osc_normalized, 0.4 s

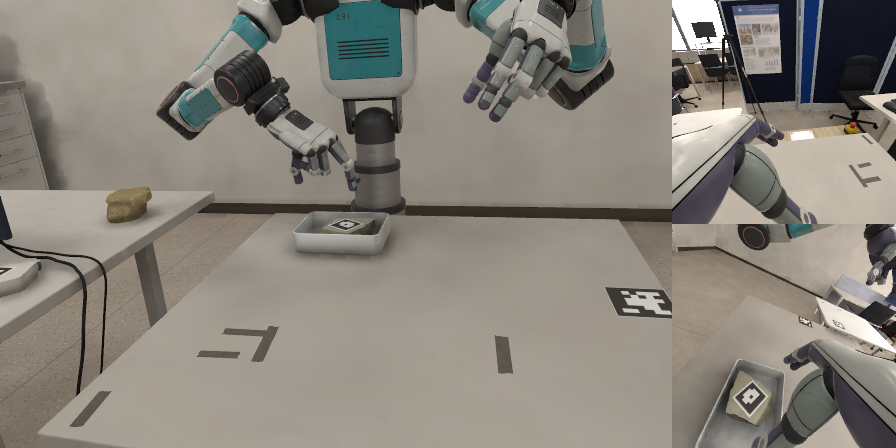R 422 -6 819, -22 7 -97, 26 97 1, 93, tips 15 -10 122, 24 103 119, 6 105 123, -9 32 78, -18 33 70. L 634 259 977, 12 -56 -82, -98 -21 0, 93, tips 15 10 122, 24 -104 119, 6 -105 123, -8 -31 78, -19 -32 71. Camera 1286 265 1066, -90 -27 -34, -26 96 -7

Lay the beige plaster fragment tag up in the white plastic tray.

[0.085, -0.256, 0.223, -0.029, -0.039, -0.255, -1.00, 0.000, 0.000, 0.000, 0.000, 0.000, 0.000, 0.000, 0.000, 0.000, 0.000, 0.000, 0.000, 0.000, 0.000, 0.000, 0.000, 0.000, 0.000, 0.000, 0.000, 0.000, -0.99, 0.000, 0.000, 0.000, 0.000, 0.000, 0.000, 0.000, 0.000, 0.000, 0.000, 0.000, 0.000, 0.000, 0.000, 0.000]
